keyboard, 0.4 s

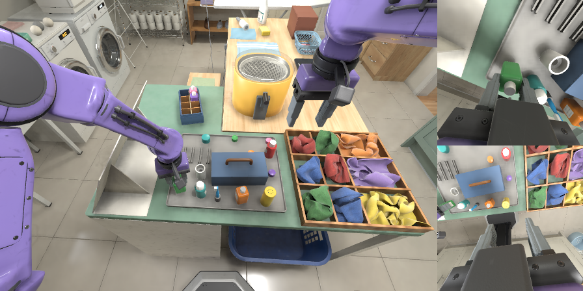R 198 317 323, 0 100 0, 100 0 0, 56. L -140 607 322, 0 100 1, 96 0 26, 38. Base. Head 0 52. Camera 699, 0 79 62, 100 0 0

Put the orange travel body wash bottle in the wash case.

L> a2 r75 x10
